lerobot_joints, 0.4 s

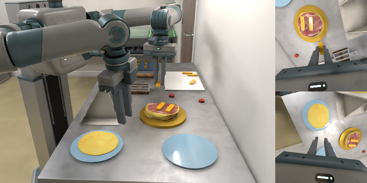R joints 97 56 -88 102 -79 91 -133, 595 -318 131, 0 14 -99, 0 99 14, 28. L joints 97 22 -90 104 -84 91 3, 558 38 107, 0 0 -100, -98 -18 0, 18. Torso joints 657. Camera 913 -831 478, -43 81 -41, 89 46 -2
{"right_j1.pos": 97.2, "right_j2.pos": 55.5, "right_j3.pos": -88.2, "right_j4.pos": 101.8, "right_j5.pos": -78.9, "right_j6.pos": 90.7, "right_j7.pos": -132.8, "right_grip.pos": 22, "left_j1.pos": 96.5, "left_j2.pos": 21.7, "left_j3.pos": -89.9, "left_j4.pos": 104.1, "left_j5.pos": -83.5, "left_j6.pos": 91.2, "left_j7.pos": 2.6, "left_grip.pos": 14, "t1.pos": 656.8}

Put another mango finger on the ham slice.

{"right_j1.pos": 97.2, "right_j2.pos": 55.5, "right_j3.pos": -88.1, "right_j4.pos": 101.9, "right_j5.pos": -78.9, "right_j6.pos": 90.7, "right_j7.pos": -132.8, "right_grip.pos": 22, "left_j1.pos": 95.8, "left_j2.pos": 11.1, "left_j3.pos": -89.5, "left_j4.pos": 95.0, "left_j5.pos": -84.8, "left_j6.pos": 91.0, "left_j7.pos": -5.1, "left_grip.pos": 11, "t1.pos": 656.8}
